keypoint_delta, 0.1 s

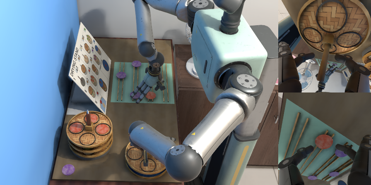R 90 1286 1292, -7 99 7, -81 -1 -59, 57, tips 0 -38 135, 23 101 131, 0 36 137, -23 103 129. L 75 1220 905, 20 85 48, -98 17 12, 50, tips 0 35 130, 23 -98 133, 0 -33 132, -23 -103 129. Camera 1332, 2 71 71, 100 -2 0

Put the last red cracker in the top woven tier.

R499500499503499503496499497t500500500i500503497m500500500r500500500 L500500499495501501504500500t500500500i500496496m500499500r500500500
